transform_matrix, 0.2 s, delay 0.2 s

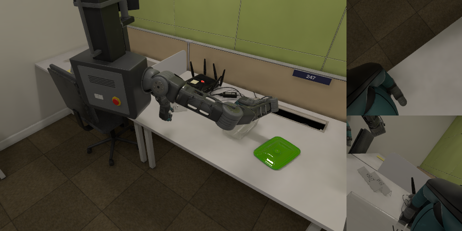R 399 -546 119, 17 44 -88, 31 83 47, 38, tips 13 -2 124, 20 51 124, 4 51 123, -9 33 67. L 219 -181 108, 72 -19 -67, 64 -19 74, 22, tips 15 -21 124, 15 -72 125, 7 -44 74, -10 -40 66. Base. Camera -755 -685 955, 71 35 -61, 42 -91 -4
right matrix: -0.936 0.310 0.166 0.399 0.352 0.828 0.437 -0.546 -0.002 0.467 -0.884 0.119; gripper: 0.038; thumb: 0.013 -0.002 0.124; index: 0.020 0.051 0.124; middle: 0.004 0.051 0.123; ring: -0.009 0.033 0.067
left matrix: 0.273 0.640 0.719 0.219 0.962 -0.194 -0.193 -0.181 0.016 0.744 -0.668 0.108; gripper: 0.022; thumb: 0.015 -0.021 0.124; index: 0.015 -0.072 0.125; middle: 0.007 -0.044 0.074; ring: -0.010 -0.040 0.066
base: 0.000 0.000 0.000

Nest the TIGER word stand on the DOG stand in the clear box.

right matrix: -0.936 0.321 0.148 0.400 0.351 0.803 0.481 -0.546 0.035 0.502 -0.864 0.100; gripper: 0.023; thumb: 0.013 0.011 0.125; index: 0.020 0.043 0.120; middle: 0.005 0.043 0.119
left matrix: 0.273 0.640 0.718 0.219 0.962 -0.194 -0.193 -0.181 0.016 0.744 -0.668 0.108; gripper: 0.021; ring: -0.010 -0.040 0.065
